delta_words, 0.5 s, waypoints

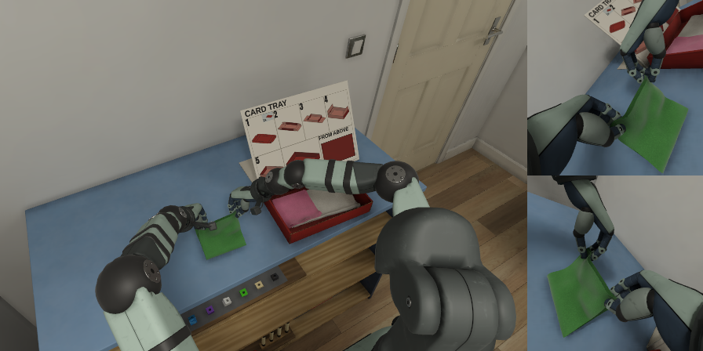R -76 814 648, -18 97 -16, -80 -5 60, 0, tips 14 38 102, 19 49 105, 4 47 104, -11 44 102. L -172 815 604, 20 98 5, 7 3 -100, 0, tips 13 -38 102, 19 -48 105, 4 -47 104, -10 -44 102. Base. Camera 911, 0 71 71, 100 0 0

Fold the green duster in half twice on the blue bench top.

R left 20 down 50 away 40 tipnear 6 tipright 3t500510495i499490496m500497498r500500500 L left 20 down 45 away 35 tipnear 6 tipright 3t501491495i499510496m500502499r500499500 B500500500
